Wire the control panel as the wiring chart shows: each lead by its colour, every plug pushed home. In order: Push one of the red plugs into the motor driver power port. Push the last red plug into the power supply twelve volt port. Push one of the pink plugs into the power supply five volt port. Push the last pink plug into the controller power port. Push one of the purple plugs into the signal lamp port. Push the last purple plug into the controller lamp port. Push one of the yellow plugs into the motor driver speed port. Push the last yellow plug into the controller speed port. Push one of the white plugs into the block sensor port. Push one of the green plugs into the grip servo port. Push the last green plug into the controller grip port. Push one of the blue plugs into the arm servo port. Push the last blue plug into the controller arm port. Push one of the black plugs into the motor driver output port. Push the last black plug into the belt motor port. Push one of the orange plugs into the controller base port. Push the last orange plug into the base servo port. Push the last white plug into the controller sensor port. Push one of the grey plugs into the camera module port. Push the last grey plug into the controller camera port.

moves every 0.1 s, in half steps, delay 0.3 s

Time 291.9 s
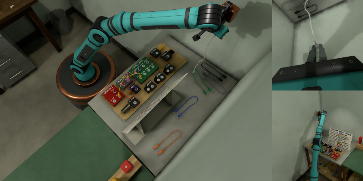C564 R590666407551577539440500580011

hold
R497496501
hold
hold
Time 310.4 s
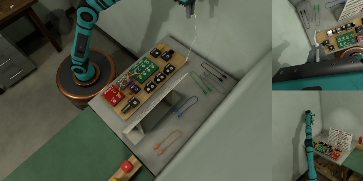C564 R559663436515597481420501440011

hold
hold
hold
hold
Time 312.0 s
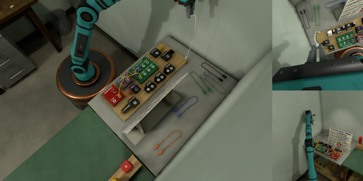C564 R559663436515597481420501440011

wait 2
R496500502
R495504504
R494510508
R493514510
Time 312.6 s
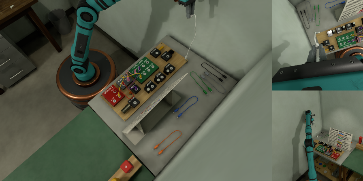C564 R559663436515597481420501440011

R493520512
R490522513
R490524513
R490524513
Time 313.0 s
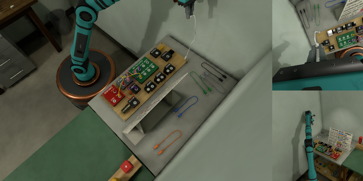C564 R559664436515597481420501440011

R493524510
R494524508
R494522505
R492522504
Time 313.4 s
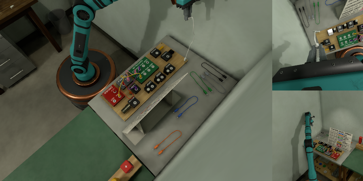C564 R557670439515597481420501440011

R486522505498500499500
R478520506
R470518510497500498500
R460516513495500496500
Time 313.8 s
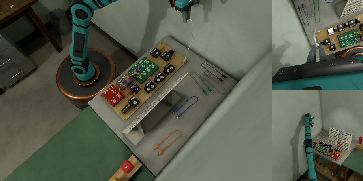C564 R557675440515597481420501440011

R455516514494500495500
R452516514492500497500
R451518516494500498500
R450522513492500497500
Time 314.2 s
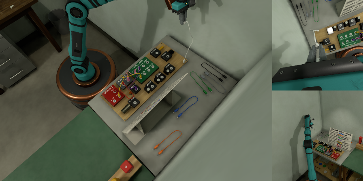C564 R552679441516596479420501440011

R450530510492500494500
R451536508490500493500
R454544508490500493500
R455546506490500493500
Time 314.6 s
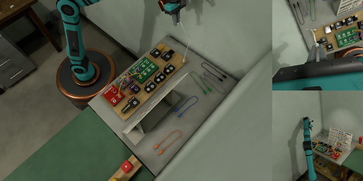C564 R544683444518595475420500440011

R455546504489500492500
R455546504489500492500
R456548505489500492500
R461552506489500492500
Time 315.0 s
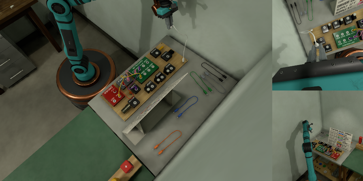C564 R536691445523592469420500440011

R464556505487500490500
R468558503486500489500
R472560504484500488500
R475562504482500487500
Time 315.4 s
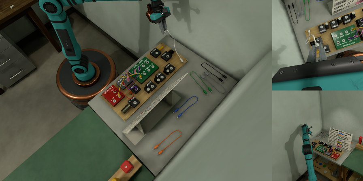C564 R529701446527589462420499440011

R476564502484500485500
R479564502485500486500
R483564500484500488500
R486562499484500488500
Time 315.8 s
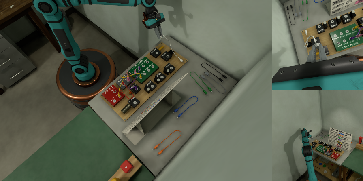C564 R524712446534582454420499440011

R488560499486500489500
R490558497487498490500
R492554497490500493500
R494546498492500494500
